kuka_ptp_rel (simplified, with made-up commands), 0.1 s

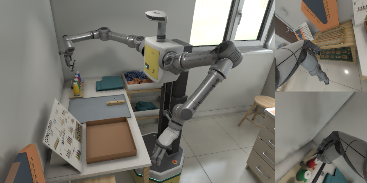R joints 70 76 -73 67 -121 87 -88, 647 -619 271, -3 -4 -100, 10 -99 4, 10, tips 16 37 134, 25 62 135, 6 63 135, -11 47 60. L joints 35 121 -77 111 -113 15 -124, 377 618 214, 0 0 -100, -92 -40 0, 104, tips 9 10 133, 25 -112 135, 6 -113 135, -11 -113 131. Torso joints 771. Base. Camera 784 1188 948, -37 -79 -49, -91 41 2

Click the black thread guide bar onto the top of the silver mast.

R: PTP_REL {A1 0.08, A2 0.08, A3 0.02, A4 0.07, A5 0.03, A6 0.09, A7 -0.04}
R: GRIP(10.3)
R: SET_thumb({thumb_x 1.0, thumb_y -5.1, thumb_z 1.0})
R: SET_index({index_x 0.5, index_y 2.6, index_z 0.0})
R: SET_middle({middle_x 0.0, middle_y 4.1, middle_z 1.0})
